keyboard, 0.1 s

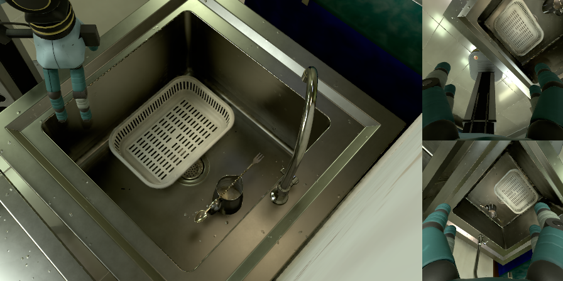R -199 631 404, 0 100 0, -3 0 100, 112, tips 19 -66 131, 19 66 131, -19 66 131, -19 -66 131. L -132 643 779, 0 100 0, 3 0 -100, 112, tips 19 66 131, 19 -66 131, -19 -66 131, -19 66 131. Camera 1263, 2 91 42, 100 -2 0

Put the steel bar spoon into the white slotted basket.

R> d1 f9 w1 L> f9
